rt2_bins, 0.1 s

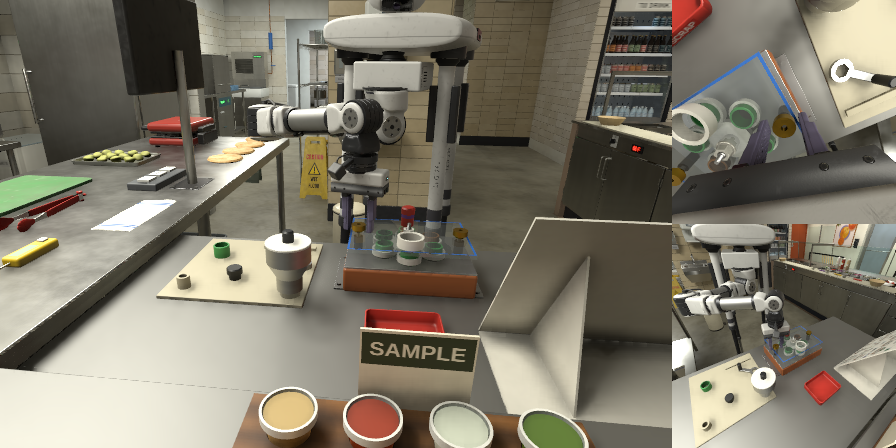R 674 78 107, 0 0 -100, 1 -100 0, 40. Base. Camera 1449 338 418, -87 -35 -36, -38 93 1

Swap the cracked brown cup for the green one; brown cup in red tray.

0 128 128 128 128 128 83 163 128 128 128
